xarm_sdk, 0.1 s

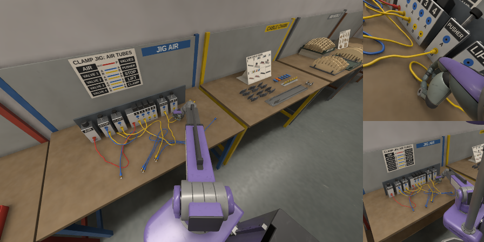R 640 -368 6, 1 8 -100, 97 25 3, 0, tips 17 39 103, 20 54 104, 6 34 83, -9 31 75, -17 31 66. Base. Camera 17 117 838, 51 -45 -73, -66 -75 0
arm.set_servo_cartesian([640.2, -368.2, 5.9, 178.2, -4.1, 104.7])
arm.set_gripper_position(0)
arm.move_thumb(17.4, 39.5, 102.9)
arm.move_index(19.7, 53.5, 103.8)
arm.move_middle(6.2, 34.0, 82.7)
arm.move_ring(-8.8, 30.6, 74.9)
arm.move_little(-17.2, 31.1, 66.1)
base.move(0.0, 0.0, 0.0)

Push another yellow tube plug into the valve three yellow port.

arm.set_servo_cartesian([606.2, -378.7, 30.0, 180.1, -4.2, 108.6])
arm.set_gripper_position(1)
arm.move_thumb(19.7, 54.6, 93.3)
arm.move_index(23.7, 37.4, 90.5)
arm.move_middle(7.2, 32.5, 79.6)
arm.move_ring(-8.8, 29.6, 70.9)
arm.move_little(-15.5, 31.2, 63.1)
base.move(-0.1, 0.0, 0.0)
